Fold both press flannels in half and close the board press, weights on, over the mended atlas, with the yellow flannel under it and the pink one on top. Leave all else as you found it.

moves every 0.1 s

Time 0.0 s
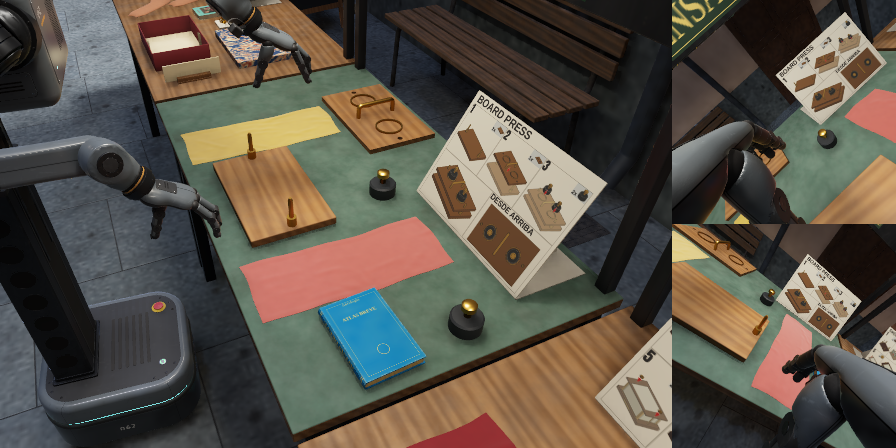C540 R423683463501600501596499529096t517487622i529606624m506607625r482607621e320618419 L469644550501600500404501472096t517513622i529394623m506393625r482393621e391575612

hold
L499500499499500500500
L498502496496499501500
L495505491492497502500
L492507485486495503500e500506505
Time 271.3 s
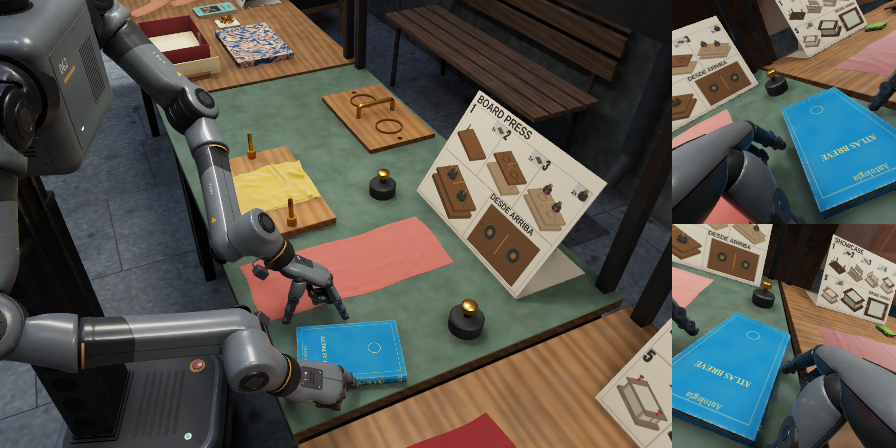C540 R493718392500596529600500499071t517487622i529605624m506544575r487541567e384644368 L489718436505596473402500482072t517513622i529394624m506456575r487460567e421649522

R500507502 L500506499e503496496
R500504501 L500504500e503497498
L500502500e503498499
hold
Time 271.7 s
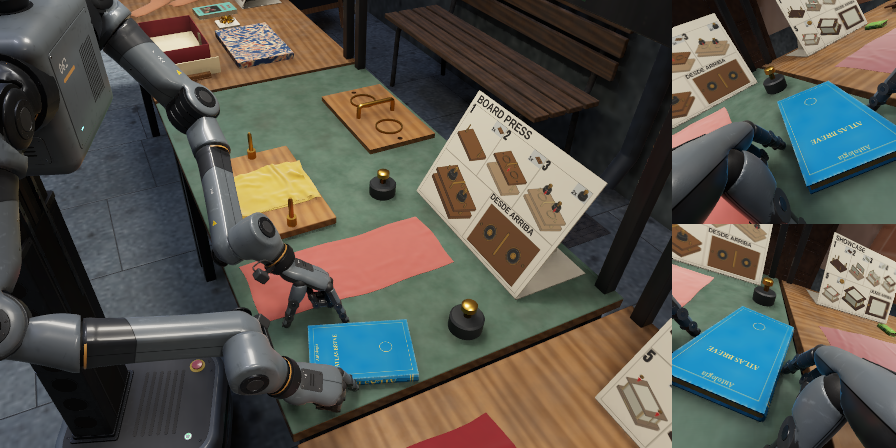C540 R493720392500596529600500499071t517487622i529605624m506544575r487541567e385645369 L490720435505596473402500482072t517513622i529394624m506456575r487460567e422647521

hold
hold
hold
hold
L500500501
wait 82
R501500500 L501499501
R502500500 L502499501e505496501
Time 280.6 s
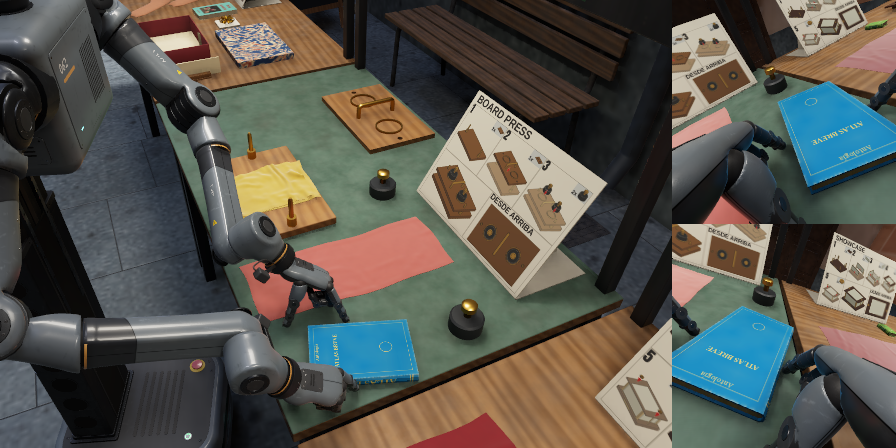C540 R493720392500596529600500499071t517487622i529605624m506544575r487541567e385645369 L490720436505596473402500482072t517513622i529394624m506456575r487460567e422647521

R504500499501500500500 L505500501499500500500e507493501
R507499499502500500500 L507500501498500500500e507493500
R510499498503500500500 L510499501497500500500e506494500
R511500498503501501500 L512499501497500500500e507493500
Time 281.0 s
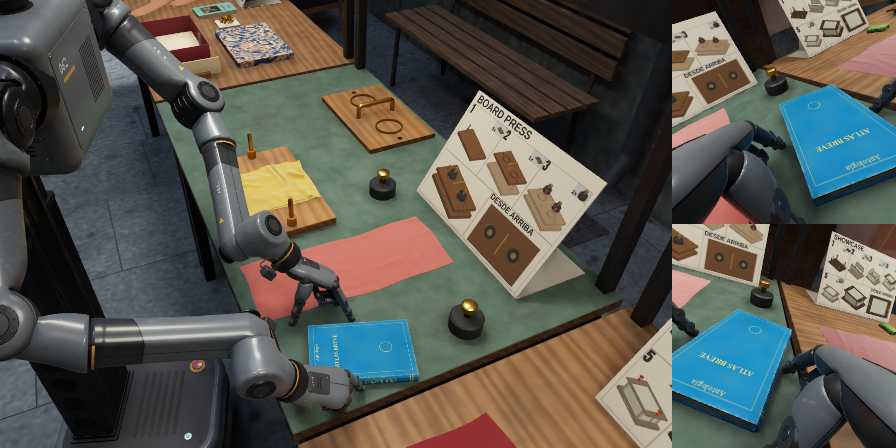C540 R497720392500595532600500499071t517487622i529605624m506544575r487541567e388644369 L493720436505595470402499482072t517513622i529394624m506456575r487460567e425644522

R513500499503501501500 L514500501497501500500e508491498
R514500500503500500500 L515500501497501500500e508490496
R515500501502500500500 L515500500497500500500e508489494
R515500501502500500500 L514500500497500499500e507490493
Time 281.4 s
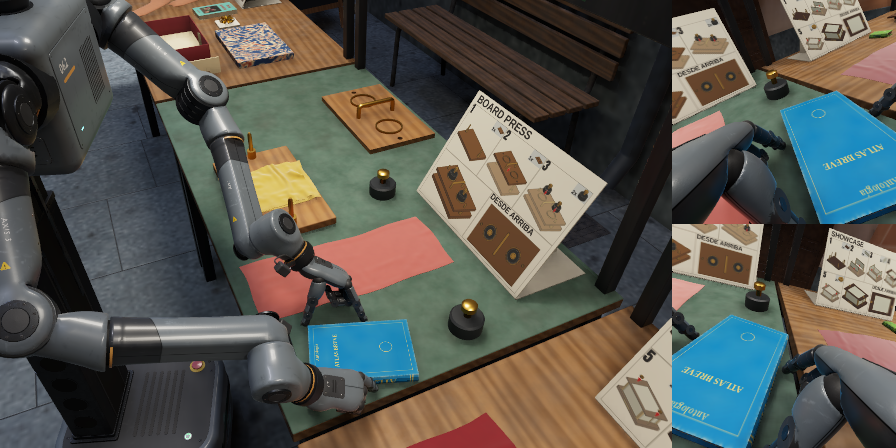C540 R503720392500594535600501499071t517487622i529605624m506544575r487541567e394644371 L500720436505594466402499482072t517513622i529394624m506456575r487460567e428640520

R514500502502500500500 L514500501e505492493
R513501502502500500500 L513501501498500500500e503494492
R510501502 L511500500e502495493
R508500502501500500500 L508500500499500500500e501496494
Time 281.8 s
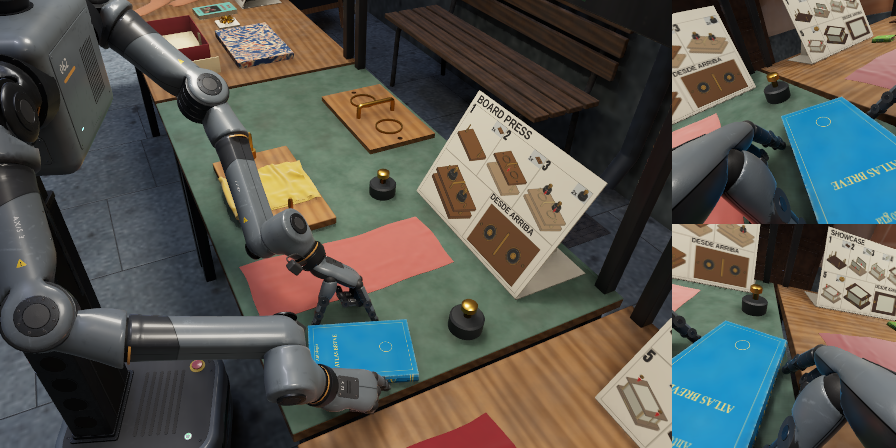C540 R508720393499593538600501499071t517487622i529605624m506544575r487541567e400645373 L505720436505593464402499483072t517513622i529394624m506456575r487460567e430637517

R505500502 L505500501e501496496
R503499501 L502500500e501496497
R501500500 L501500500e501498498
Le501499499
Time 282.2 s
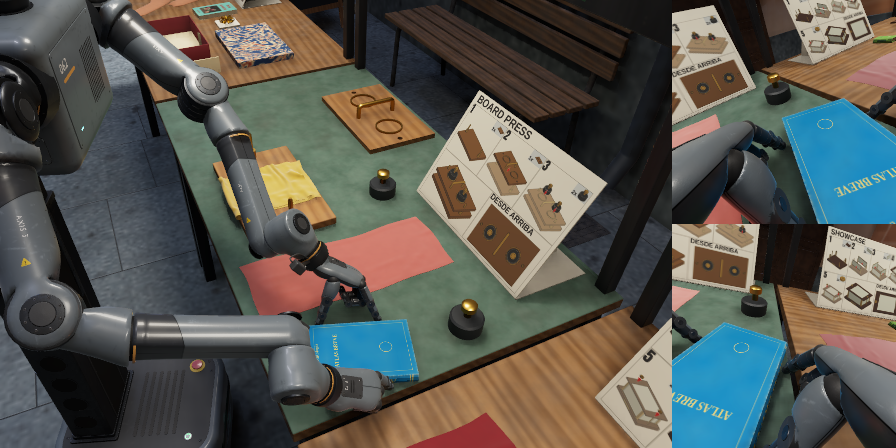C540 R509720393499592538600501499071t517487622i529605624m506544575r487541567e402645374 L506720436505593463402499482072t517513622i529394624m506456575r487460567e430636515

hold
L500499500
hold
R500500501
R499500504 L500500497
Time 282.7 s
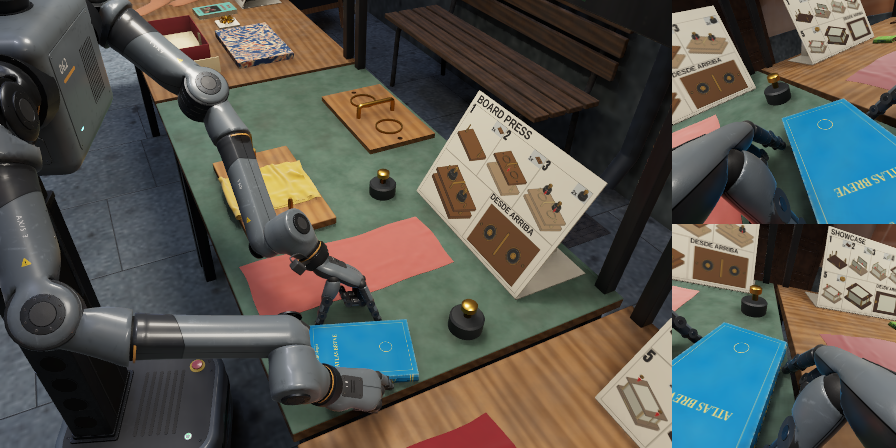C540 R509720393499592538600501499071t517487622i529605624m506544575r487541567e402645374 L506720436505593463402499482072t517513622i529394624m506456575r487460567e430636515

R499500506 L501500495
R499500506 L500500494
R499500506 L500500495
R499500507t501500500 L500500495
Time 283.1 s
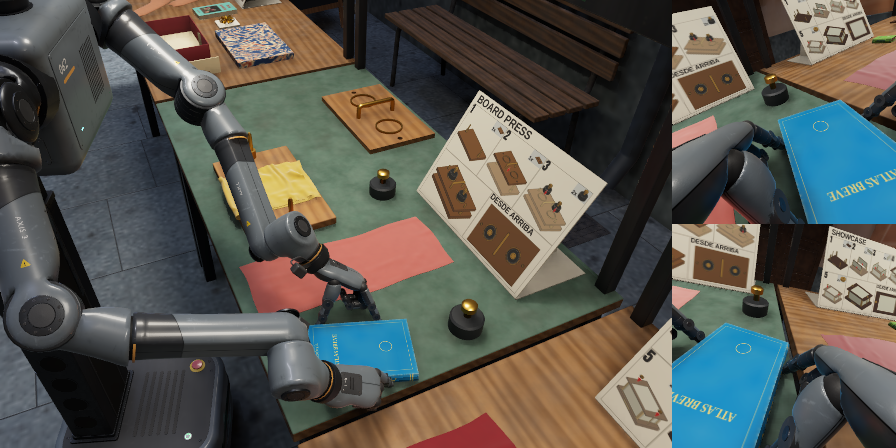C540 R509720394500593538600501498071t515487622i529606623m506544575r487541567e401646374 L507720434506593464402499482072t516514621i529394624m506456575r487460567e429636512

Rt502500500 L499500495i500501500
R500500507
R500500507t503499500 Lt502498501
L498500495499501500500t503498501
Rt504499500 Lt503497501
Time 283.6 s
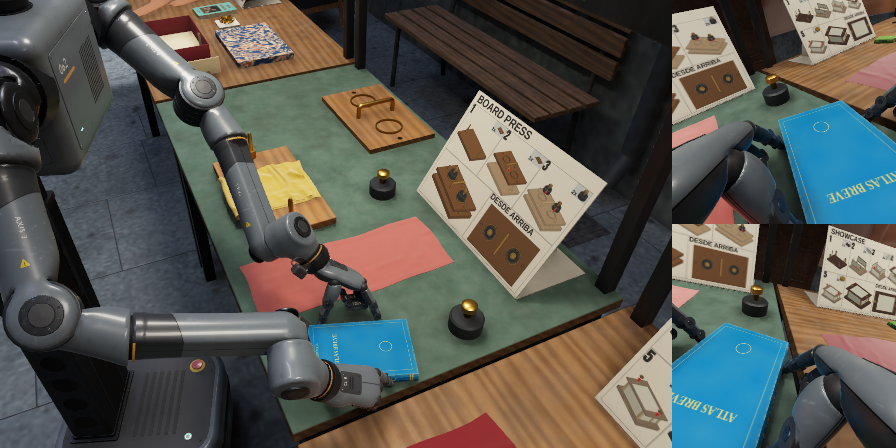C540 R509720394500593538600501497071t515487621i529606623m506544575r487541567e401646374 L507720434506593464402499481073t515514621i529395623m506456575r487460567e429636511

Ri500498501 Lt504497501
Rt505500499
Lt505497501
Lt505497502
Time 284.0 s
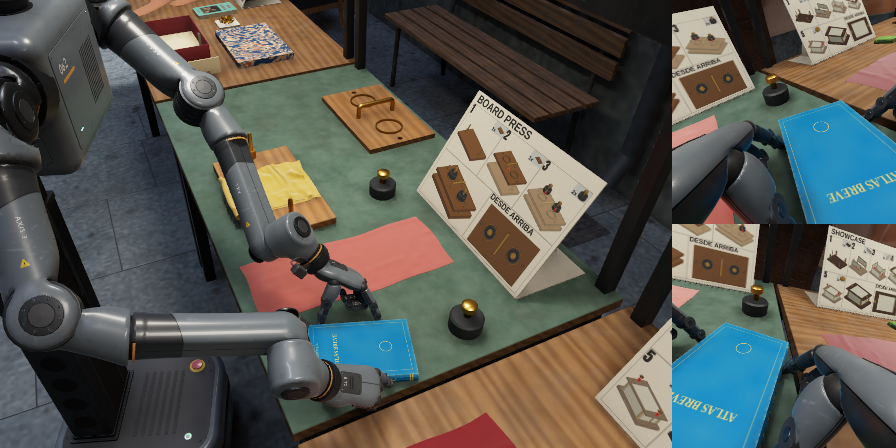C540 R509720394500593538600501498071t515487620i529606624m506544575r487541567e401646374 L507720434506593464402499481072t515514621i529394623m506456575r487460567e429636512

Rt506502501
Rt507504502 Lt506496502i500502500
Li500503501
Rt507504502 Li500504501
Lt506496502i499506502
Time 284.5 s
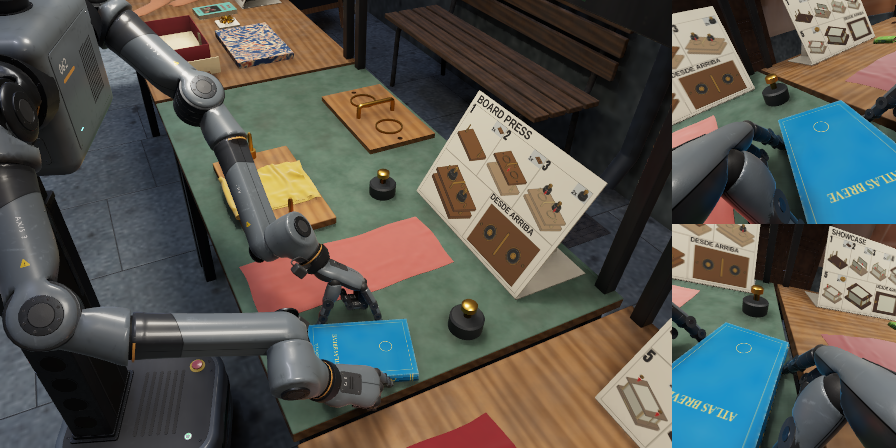C540 R509720394500593538600501498070t516488621i529606623m506544575r487541567e401646374 L507720434506593464402499482072t516514621i529395623m506456575r487460567e429636512

Rt508503501 Li499507502
Ri500497501 Lt506495502i499508502
Lt507495502i499509503
Li499510503
Lt507495502i499511503
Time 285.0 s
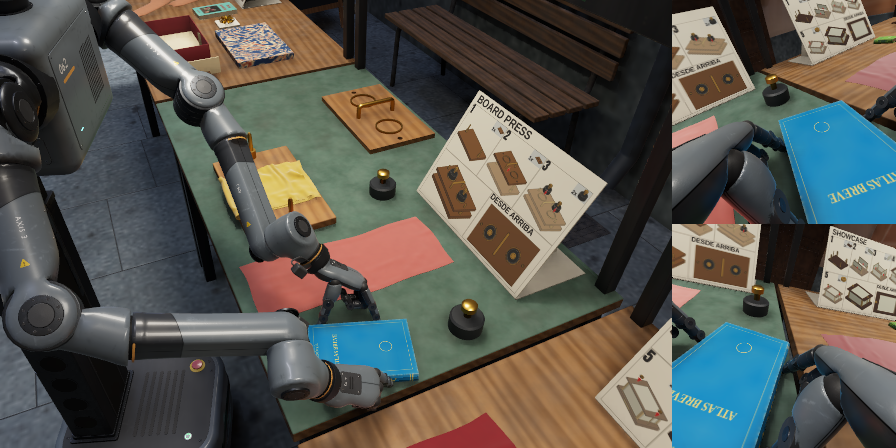C540 R509720394499593537600501498070t516489621i529607623m506544575r487541567e401646374 L507720434506593464402499482070t516514622i529399625m506456575r487460567e429636512

Li499510502
Rt508502501i499496501
hold
L497499494t506494502
R500499507t509503501i500496501 L497498494
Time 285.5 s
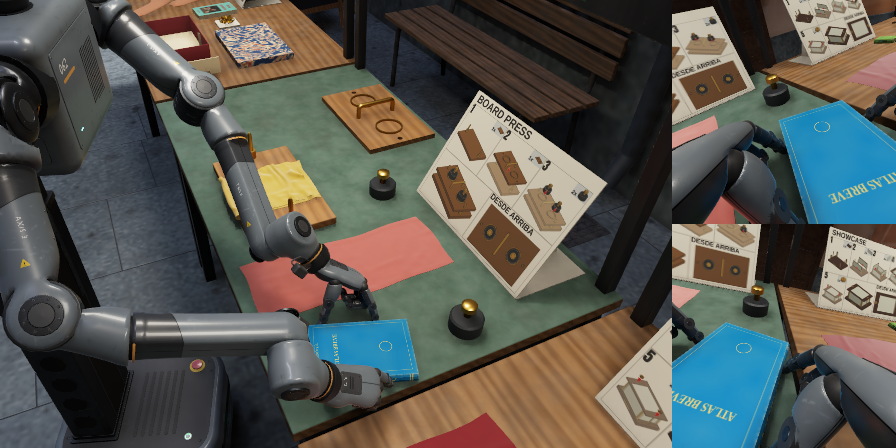C540 R509720394500593537600501498070t516488621i529606623m506544575r487541567e401646374 L507720435506593464402499482068t517514622i528402626m506456575r487460567e429636512

R500497507i500496501 L497497495
R500496507i500494502 L497495495t507494502
R500494507i499493502 L497493494
R499493506i499492502 L497492494
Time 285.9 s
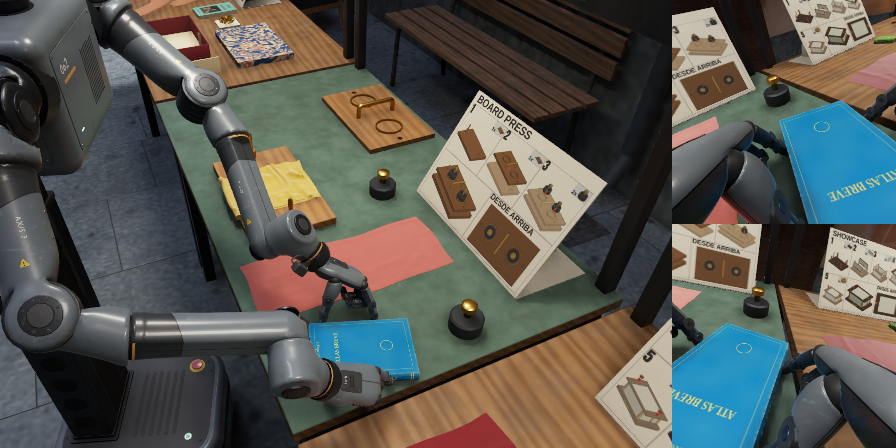C540 R509719395499593537600501499068t518489622i529604624m506544575r487541567e401645374 L507719435506593464402499482065t517512622i528404626m506456575r487460567e430635514

R499492506i499492502 L497491493t507496501
R499492507i499492502 L497491494t507497501i500503500
R499492507i499492502 L496491494i500502500
R499493506i499492502 L496492494i500501500
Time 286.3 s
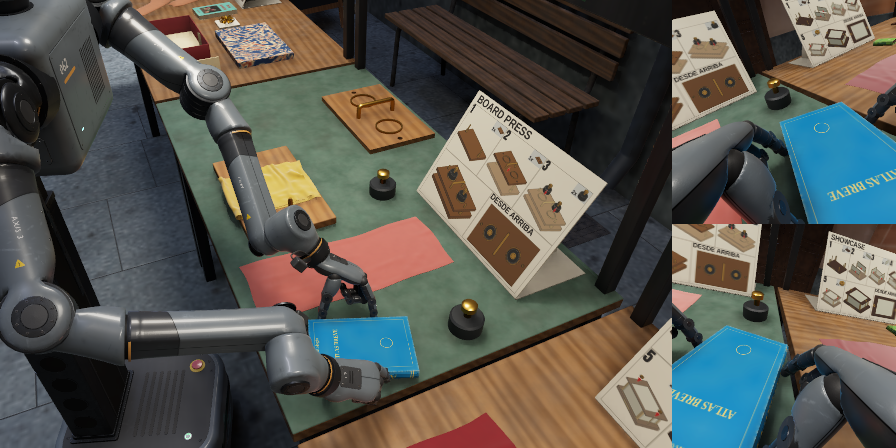C540 R509716394499593537600501499066t518490622i528600625m506544575r487541567e400644372 L507717435505593464402499482064t517511622i528405626m506456575r487460567e432634516

R499494506 L497492494t507498501
R499496506t506502500i499494501 L498493494
R499497506 Lt507499500
Rt506502501
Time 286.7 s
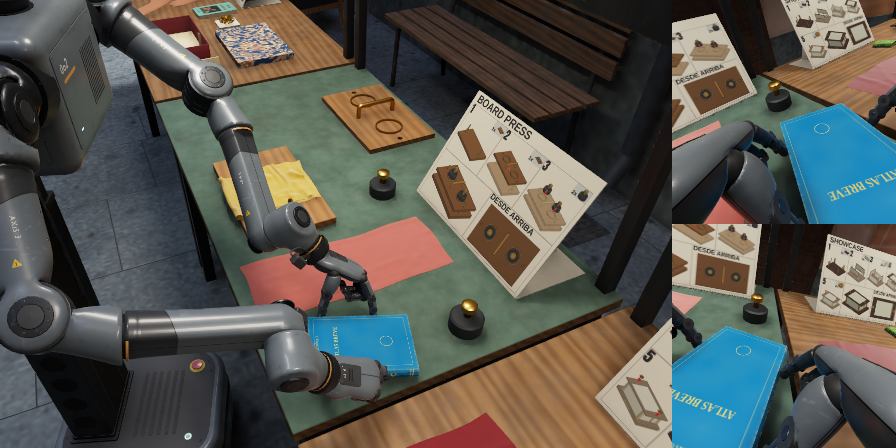C540 R508714394500593537600501499063t518491622i528596626m506544575r487541567e399644372 L507715435505593464402499482064t517511622i528406626m506456575r487460567e432634517

L497497494
Rt505502501 Lt507498500
Ri500496501 Lt507498500
Rt505500500 Lt507498500
hold
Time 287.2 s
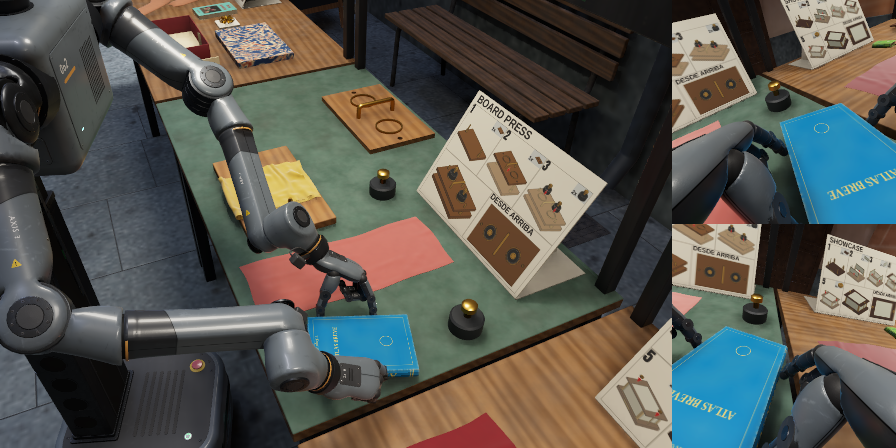C540 R508714394500593537600501498062t518491622i528596626m506544575r487541567e399644372 L506715435505593464402499482064t517511622i528405626m506456575r487460567e433633517

Li500501500
Rt504500500
hold
Ri500498500
hold
Rt504501500
Ri500498500
Rt504500500
R500499507
Rt504500500i500497501
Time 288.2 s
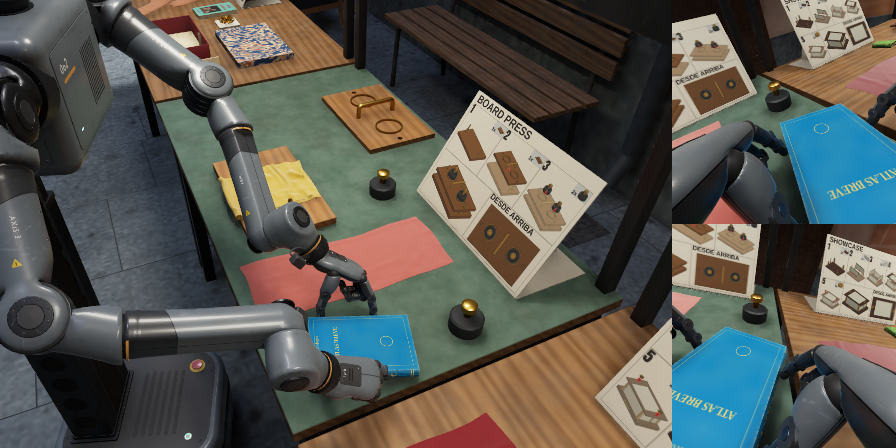C540 R509714394499593537600501498062t518491622i528596626m506544575r487541567e399644372 L506715435506593464402499482063t517510621i528405626m506456575r487460567e433634517

Li500502501
hold
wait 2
Li500501500
Li500500499
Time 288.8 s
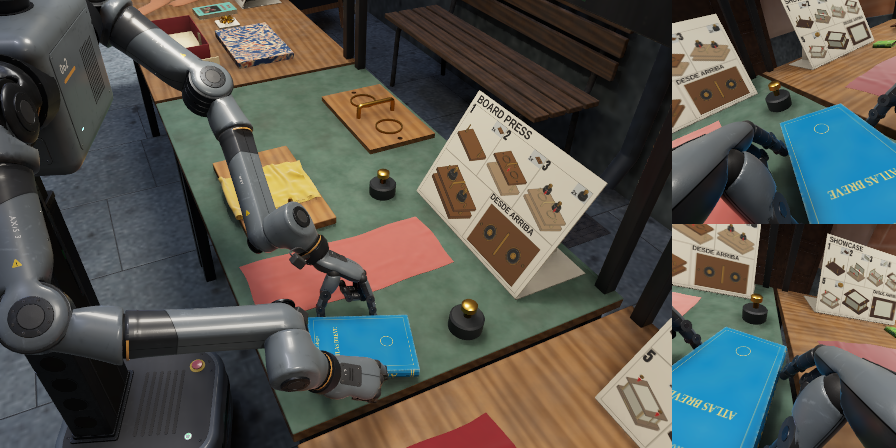C540 R509714394499593537600501498062t517491622i528596626m506544575r487541567e399644372 L506715435506593464402499482063t517510621i528405626m506456575r487460567e433634517

Li500499500
Ri500498500 Li500499500
L498497494i500499500
hold
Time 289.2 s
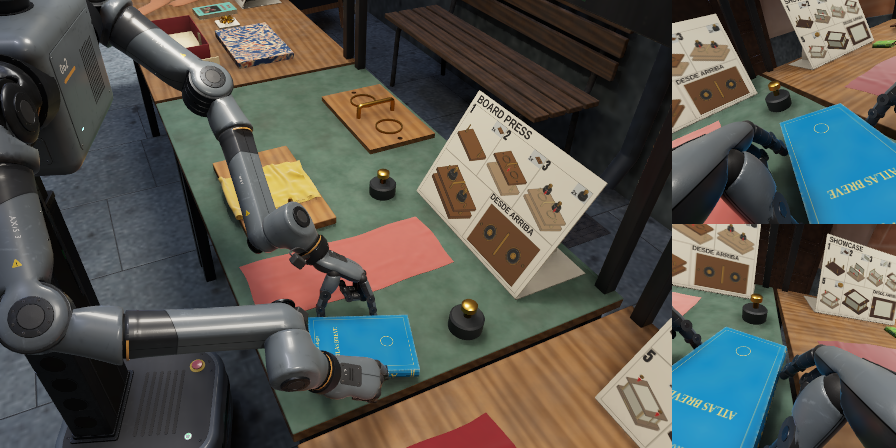C540 R509714394499593537600501498062t517491622i528596626m506544575r487541567e399644372 L506715435506593464402499482063t517509622i528405626m506456575r487460567e433634517

Li500498499
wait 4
Ri500497501
Li500499500
Rt505500500
Li500500501
hold
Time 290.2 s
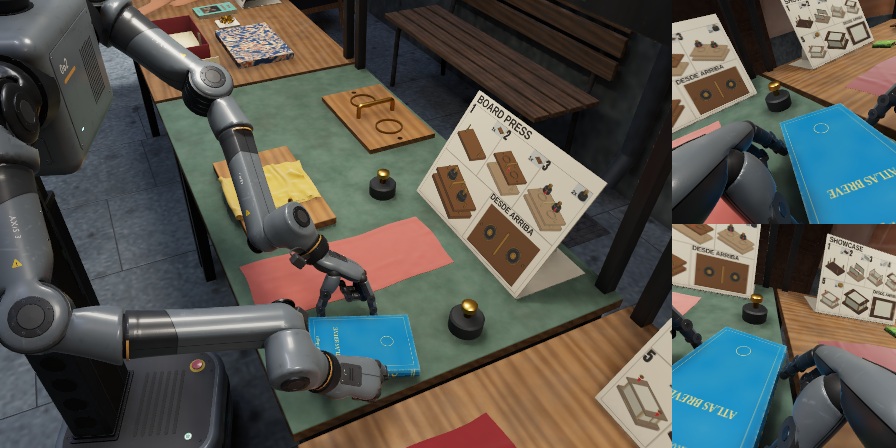C540 R509714394500593537600501498062t517492622i528596626m506544575r487541567e399644372 L506715435505593464402499482063t517509622i528404626m506456575r487460567e433633517

hold
Ri500498500 Li500499499
Li500497499
Li501496498
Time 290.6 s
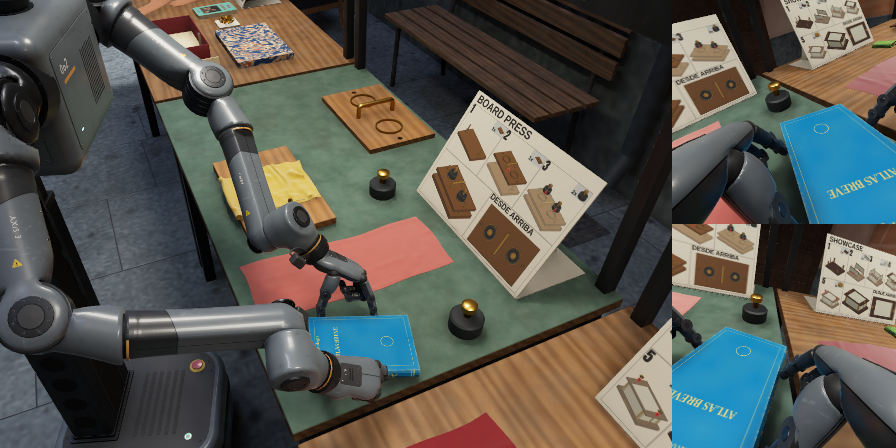C540 R509714394499593537600501498062t517492622i528596626m506544575r487541567e399644372 L506715435506593464402499482063t517509622i528404626m506456575r487460567e433633517

Li501495498
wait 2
Li500498500
Li500499500
Li500500501
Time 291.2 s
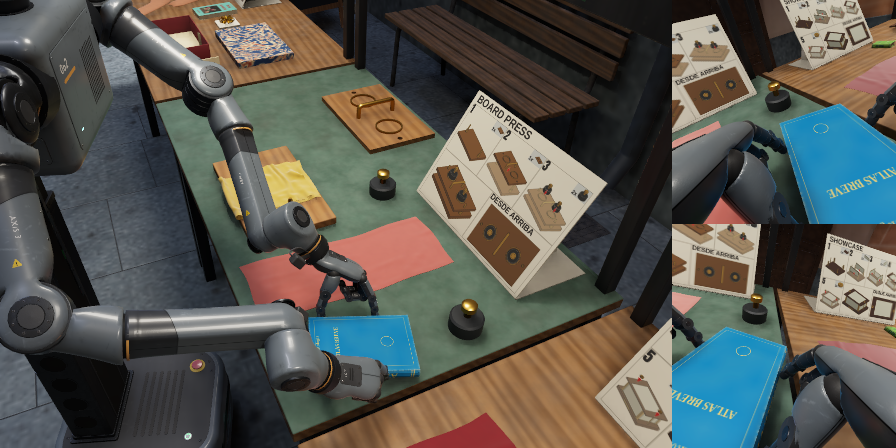C540 R509714394499593537600501498062t517492622i528596626m506544575r487541567e399644372 L506715435506593464402499482064t517509622i528402625m506456575r487460567e433633517

Li500501500
Li500501500
Ri500497501
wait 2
Li500501501
